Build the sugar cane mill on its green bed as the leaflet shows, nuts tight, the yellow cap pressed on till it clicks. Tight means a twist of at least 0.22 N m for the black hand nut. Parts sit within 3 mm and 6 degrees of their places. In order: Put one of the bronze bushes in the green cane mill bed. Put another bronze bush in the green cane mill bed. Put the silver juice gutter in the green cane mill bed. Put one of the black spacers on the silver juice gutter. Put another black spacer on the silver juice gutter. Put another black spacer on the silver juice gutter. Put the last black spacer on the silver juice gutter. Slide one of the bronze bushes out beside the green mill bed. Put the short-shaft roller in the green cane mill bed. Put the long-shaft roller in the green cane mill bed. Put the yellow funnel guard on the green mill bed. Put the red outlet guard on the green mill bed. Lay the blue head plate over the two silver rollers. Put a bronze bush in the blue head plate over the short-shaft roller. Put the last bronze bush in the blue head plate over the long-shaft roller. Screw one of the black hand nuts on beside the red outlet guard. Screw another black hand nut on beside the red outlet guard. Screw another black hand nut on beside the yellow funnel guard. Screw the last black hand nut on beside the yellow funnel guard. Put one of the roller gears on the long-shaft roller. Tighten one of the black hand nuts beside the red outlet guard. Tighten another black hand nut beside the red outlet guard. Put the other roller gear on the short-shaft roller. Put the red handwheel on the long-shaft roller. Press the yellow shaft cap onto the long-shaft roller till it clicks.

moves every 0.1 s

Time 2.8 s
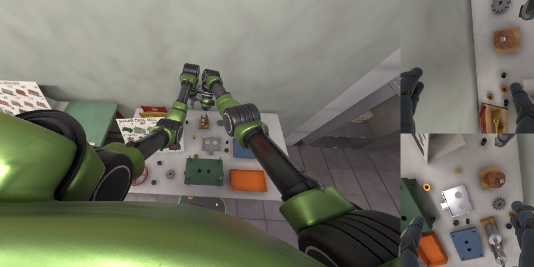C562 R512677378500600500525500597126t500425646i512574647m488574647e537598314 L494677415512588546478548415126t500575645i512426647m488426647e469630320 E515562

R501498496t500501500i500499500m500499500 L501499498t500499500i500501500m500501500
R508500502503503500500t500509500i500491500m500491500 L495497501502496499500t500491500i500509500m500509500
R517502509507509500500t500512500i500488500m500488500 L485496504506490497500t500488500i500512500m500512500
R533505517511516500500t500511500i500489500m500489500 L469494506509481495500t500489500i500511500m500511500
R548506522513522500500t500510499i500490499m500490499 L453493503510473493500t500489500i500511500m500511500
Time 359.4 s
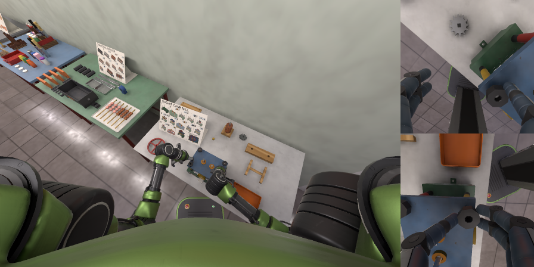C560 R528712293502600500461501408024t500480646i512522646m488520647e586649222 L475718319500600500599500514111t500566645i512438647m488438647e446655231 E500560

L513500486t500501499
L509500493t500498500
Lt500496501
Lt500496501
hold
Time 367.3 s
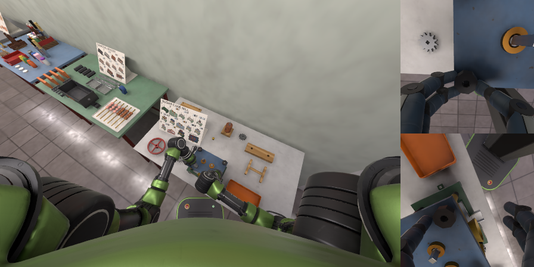C560 R521717291499600500424499435108t500437645i512562646m488562646e580653232 L487718319500600501583500444020t500518644i512477646m488484645e448656246 E500560

hold
hold
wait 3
R500501503
R500501504
hold
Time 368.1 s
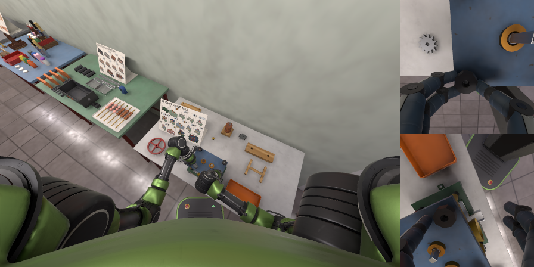C560 R521717292499600500424499435108t500437645i512562646m488562646e579653233 L487718319500600500581500442020t500518644i512478646m488484645e448656247 E500560

hold
hold
R496500497499503499500 L501500508501508500500
R494500491499505498500 L501500508501515500500
R496500484 L501500508501519500500
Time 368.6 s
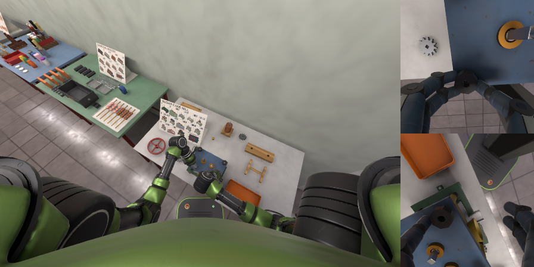C560 R520717290500600500422500438108t500437645i512562646m488562646e579653234 L487718319500600500575500434020t500518644i512477646m488484645e449656248 E500560

R501500480 L501500507501518499500
R501500477 L501500507501512499500
R496500478
R488500483t500506502
R481500491t500507502 L502500507501501500500
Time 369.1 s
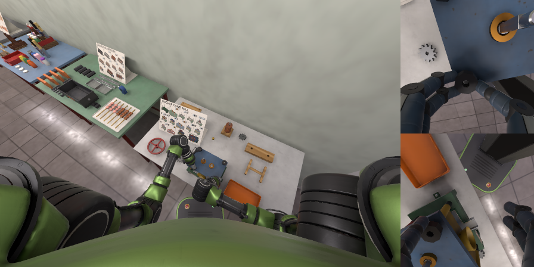C560 R519717282501600500421501439112t500433644i512562646m488562646e582652235 L486718319500600501566500425020t500519644i512478646m488485645e449656250 E500560

R477500501t500508502
R475500510500500501500t500508502
R477500520
R480501529t500504501
R492502530t500497500
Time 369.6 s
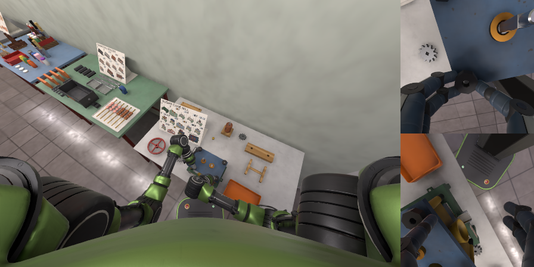C560 R511717285501600500419501441100t500445647i512562646m488562646e575654240 L487718319500600501566500425020t500519644i512478646m488485645e450656251 E500560

R503501526t500494499
R513500518t500494499
R520500510t500493498
R522500501
R524501492t500495498
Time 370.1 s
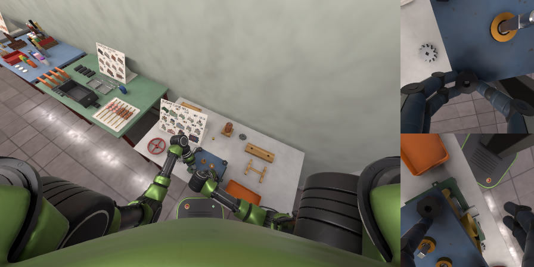C560 R516717292500600500421500439108t500437645i512562646m488562646e575654237 L487718319500600500566500425020t500519644i512479646m488485645e450656250 E500560

R521501483t500496499
R517501477
R507500475t500503501
R498500477
R488500483t500506502
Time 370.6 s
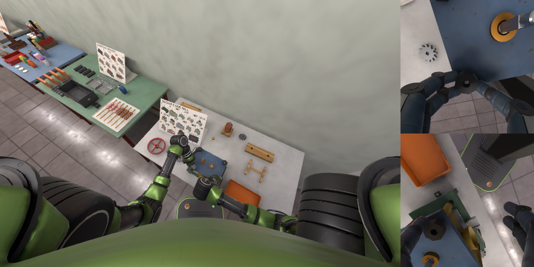C560 R520717284500600500421501439114t500431644i512562646m488562646e582652234 L486718319500600501566500425020t500519644i512478646m488485645e449656250 E500560

R481500491t500508502
R477500501t500508502
R475500510t500509502
R476500520
R478500529t500508502
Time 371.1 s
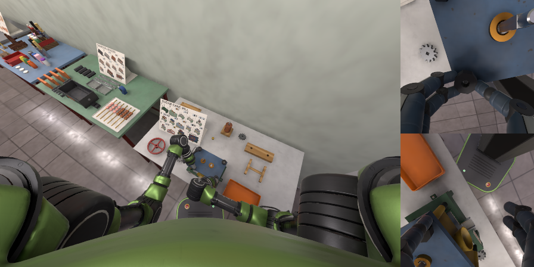C560 R513717284502600500417501444102t500443646i512562646m488562646e576654240 L486718320500600501566501425020t500518643i512477646m488484645e449656252 E500560

R484500535
R500502530t500496500 Lt500471485i500527489m500522490
R512501520t500493499
R519500510t500494499 Lt500469484i500524490m500519491
R523500499t500494498
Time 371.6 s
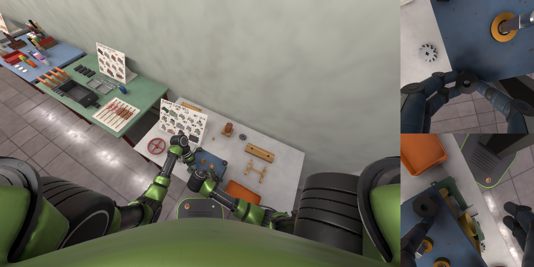C560 R514717292500600500420500439105t500440646i512562646m488562646e573654238 L487718318500600500566500425020t500520644i512479646m488486645e450656250 E500560

R523500491t500495499
R521501483t500496499
R516501477
R507500475
R497500477t500505501
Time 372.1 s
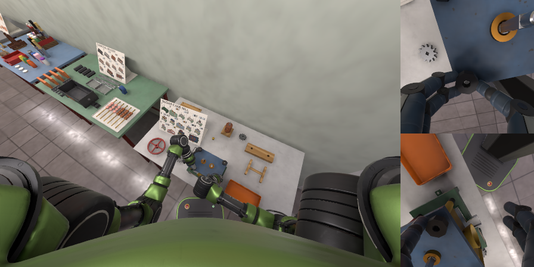C560 R520717285500600500421500439113t500431644i512562646m488562646e581652234 L486718319500600500566500425020t500520644i512479646m488485645e449656250 E500560

R488500483t500506501
R481500491t500507502
R477500501t500508502
R475500510t500508502
R476500520t500507502
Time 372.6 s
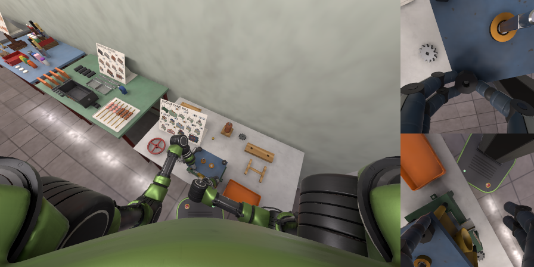C560 R515718282502600499418502442107t500437645i512562646m488562646e579653239 L486719320500600501566501425020t500519643i512478646m488484645e449656251 E500560

R478500529t500507502
R487501533 Lt500471485i500526489m500522490
R501501528t500495499
R513501519t500492498
R519500510t500493498 Lt500469484i500524491m500519491
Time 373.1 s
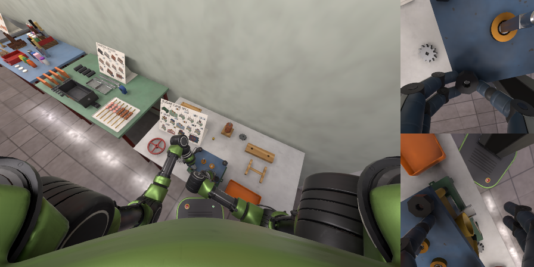C560 R512717290500600500420500440102t500442647i512562646m488562646e573655238 L487718318500600500566500424020t500520644i512479645m488486644e450656250 E500560

R523500500
R523500493t500495499
R522501493
R518500495
R511500499
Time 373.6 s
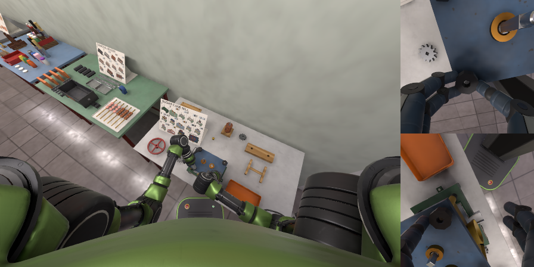C560 R521717290500600500421500439111t500434645i512562646m488562646e579653234 L486718319500600500566500425020t500519644i512479646m488485645e450656250 E500560

Rt500502501
hold
Rt500502500
Rt500501500
R501500501
hold
hold
R501500501
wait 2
R497500499 L502499506t500483494i500513496m500510496
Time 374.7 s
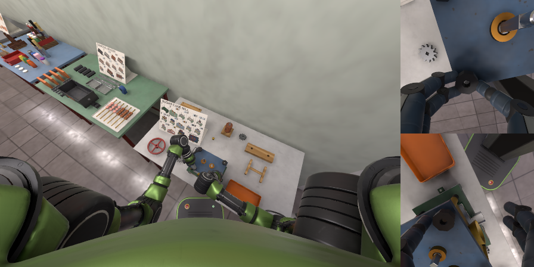C560 R522717290500600500420500439108t500436645i512562646m488562646e579653233 L487718319500600500566500425021t500520644i512479646m488485645e450656250 E500560

R494501496 L502498506t500499500i500501500m500501500
R496501490 Lt500501500i500499500m500499500
R501501483 Lt500502500i500497500m500497500
R501500479 Lt500502499i500496500m500496500
R496500477t500504501 L501499502500499500500t500506499i500491500m500488500
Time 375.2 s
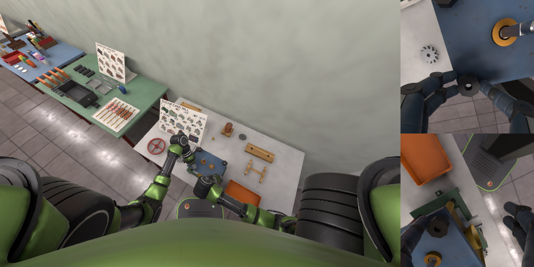C560 R521718285500600500420500439112t500433644i512562646m488562646e581652233 L487718319501600501566500425029t500525645i512476646m488482645e449656249 E500560

R488500482t500505501 L498499500500493500500t500517500i500484500m500477500
R481500488t500506501 L494499499500485500500t500529500i500477500m500469500
R476499499 L489499498500473500500t500530501i500473501m500470501
R474499508t500506502 L486499498501464500500t500524501i500475501m500475501
R476499518t500505502 L483499498501457499500t500512501i500484500
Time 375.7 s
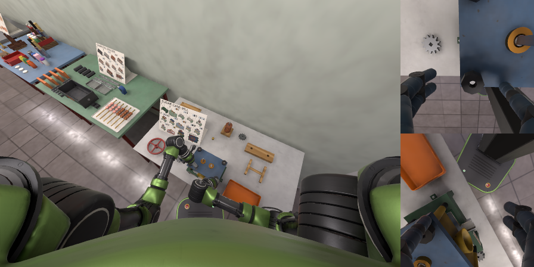C560 R515718281502600499418501442108t500436645i512562646m488562646e578653238 L483718320500600501585501448101t500561646i512443647m488442647e447656247 E500560

R478499527t500505502 L482499499500454499500t500505500
R484499533 L482500500500454499500
R499501529t500494499 L483500502500457499500
R512501520t500492498 L488499501500465499500
R520500510t500492498 L492498497501474500500
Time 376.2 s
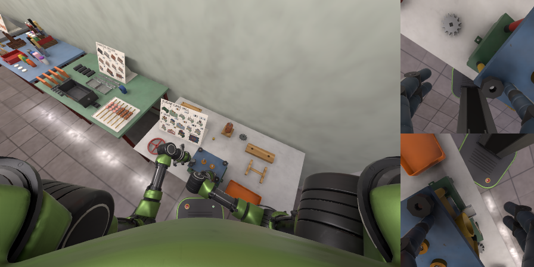C560 R513718289501600499420500440104t500441647i512562646m488562646e574654237 L479718319501600501600499500108t500563645i512438647m488438647e447655233 E500560

R524499498 L493499488501485500500
R524499489 L490500480
R519500482 L486501478
R514500476 L482501481t500496501
R504500475 L479501490500500501500t500493502
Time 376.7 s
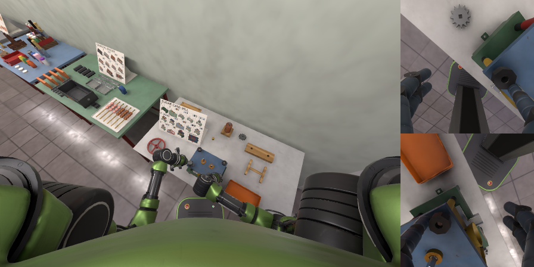C560 R520718286500600500421500439111t500434645i512562646m488562646e579653233 L473718313501600501599499514115t500571643i512438647m488438647e445654225 E500560

R495500476t500503501 L477501499t500490503
R486500483t500503501 L478500511t500488504
R480500491t500503501 L481500522t500486504
R474500499 L488500531t500488503
R471500507t500501500 L495500537t500492501
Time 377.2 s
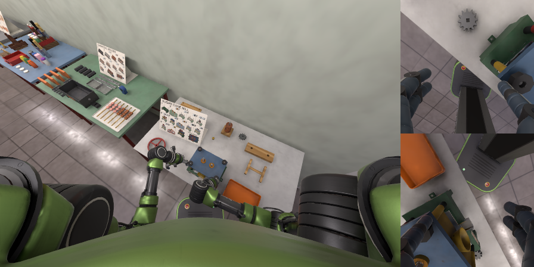C560 R515718281501600500420501440107t500437646i512562646m488562646e580653238 L467717319501600502599499512101t500556647i512438647m488438647e448654229 E500560

R474500518 L506501531t500500499
R481501527 L514500521t500505499
R496501529 L519500508t500507499
R508500527t500498499 L521499497t500506499
R519499520 L519499486
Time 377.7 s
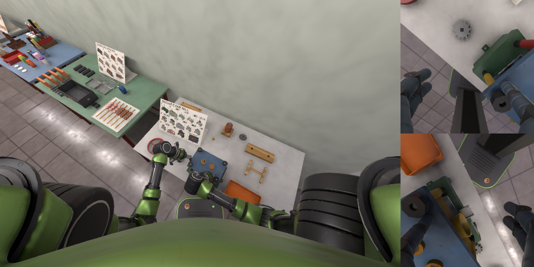C560 R511718289500600499420500440107t500437645i512562646m488562646e572655238 L473718322500600501599500514107t500562646i512438647m488438647e447655234 E500560

R526499513t500499500 L515499480
R530499502 L508500476
R529499493 L501501472
R521499490 L492500473
L485500478
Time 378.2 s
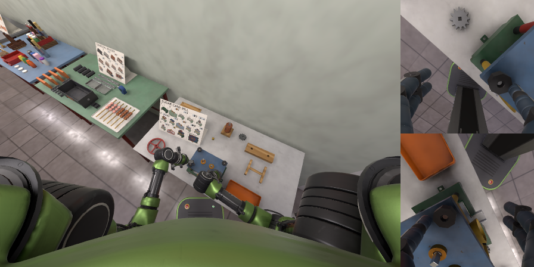C560 R521718290500600500421500439108t500436646i512562646m488562646e577653232 L474718314500600502599500514115t500570644i512438647m488438647e445654226 E500560

L479500488t500491502
R499500499500500500500 L476501499t500489503
L478500512t500488503
L481500523t500487503
L489499531t500490502
